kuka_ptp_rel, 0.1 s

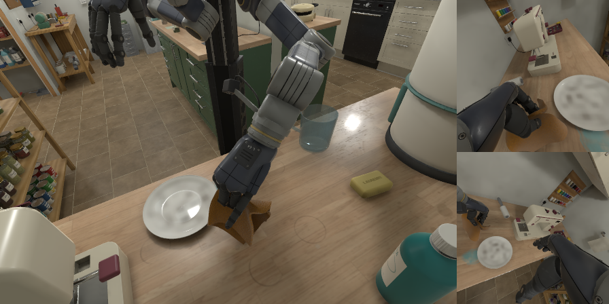R joints -65 83 41 78 -66 -98 0, 518 62 366, 0 0 -100, 100 0 0, 96, tips 15 -12 123, 21 106 124, 4 106 125, -13 107 122, -28 104 102. L joints 42 67 -58 51 77 -65 -21, 663 295 135, -5 -22 -97, -94 34 -3, 7, tips 13 -26 124, 21 -48 125, 5 -48 126, -12 -47 121, -28 -102 103. Torso joints 699. Camera 917 421 487, -70 -31 -65, -33 94 -10

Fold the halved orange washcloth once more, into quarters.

L: PTP_REL {A1 -0.30, A2 -0.39, A3 -0.45, A4 1.75, A5 -2.66, A6 1.93, A7 6.10}
L: GRIP(0.0)
